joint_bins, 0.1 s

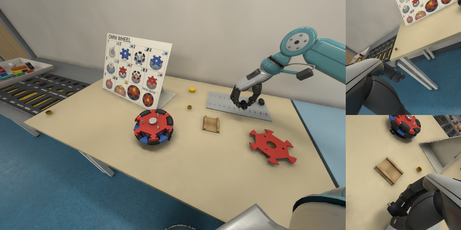R joints 104 89 -74 106 106 -85 -35, 432 -441 87, -13 -22 -97, 58 77 -25, 19, tips 15 29 124, 24 64 125, 6 64 125. L joints -5 66 79 131 99 -112 13, 314 440 173, 0 0 -100, -99 17 0, 96, tips 15 13 123, 24 -101 126, 6 -106 125. Torso joints 177. Base. Head -23 44. Camera 203 -31 382, 66 -27 -70, -38 -92 0

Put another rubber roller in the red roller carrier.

143 117 114 135 125 127 142 12 128 128 128 128 128 128 128 128 128 128 127 128 128 128 128 128 255 128 128 128 128 128 128 128 128 128 129 128 128 128 128 128
